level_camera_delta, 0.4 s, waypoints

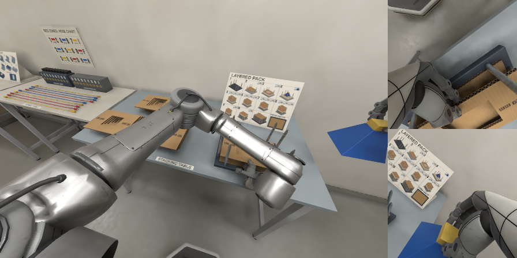R 561 243 301, 4 99 10, 30 -11 95, 32, tips 14 25 134, 26 73 135, 7 74 135, -11 46 60. L 243 499 325, 28 21 94, 5 -98 20, 2, tips 16 -38 134, 26 -55 136, 7 -56 135, -11 -47 60. Base. Head 14 41. Camera 553, 0 66 75, 100 0 0

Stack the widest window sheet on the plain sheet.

R500499500500500500486t504528491i498485496m499486494r500499501 L500500501484500505502t500501500i500499500m500499500r500500500 B500499500 E499500
